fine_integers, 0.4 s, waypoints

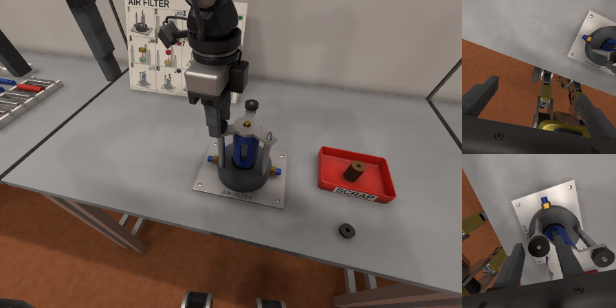R 396 52 184, 0 0 -100, 97 -23 0, 42. L 331 229 314, 0 0 -100, 0 -100 0, 110. Base. Head 5 50. Camera 117 7 427, 64 6 -77, 9 -100 0
39566,5162,18411,24581,19526,-19,4217,33137,22950,31366,31406,-4,-8,11000,0,0,0,861,8733

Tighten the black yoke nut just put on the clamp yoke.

39556,5165,18413,19602,24514,-11,4217,33138,22946,31389,31407,-4,-9,11000,-1,-2,-3,861,8712
